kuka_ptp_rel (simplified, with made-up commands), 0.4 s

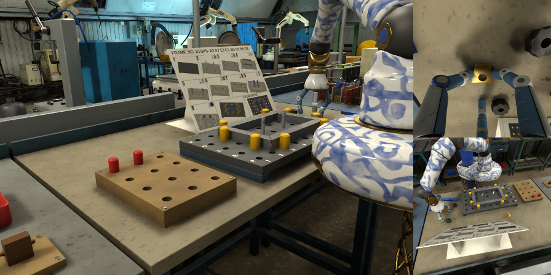R joints 86 60 -11 68 12 53 -112, 38 -584 16, 0 1 -100, 98 21 0, 58, tips 0 -25 147, 23 15 148, -50 29 146. Torso joints 594. Base. Camera 432 638 298, 2 -96 -29, -100 -1 -2

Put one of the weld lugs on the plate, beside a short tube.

PTP_REL {A1 -0.04, A2 -0.83, A3 -0.07, A4 0.14, A5 -0.14, A6 0.67, A7 0.06}
GRIP(42.6)
